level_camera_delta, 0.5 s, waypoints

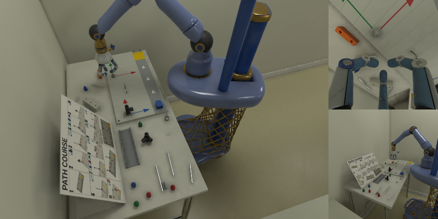R -332 765 920, -1 100 2, 59 2 -81, 23, tips 0 -20 133, 17 9 133, -17 10 133. Base. Camera 868, -1 77 64, 100 1 0

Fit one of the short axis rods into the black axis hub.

R436553500498588499501t500500500i500500500m500500500 B500500500
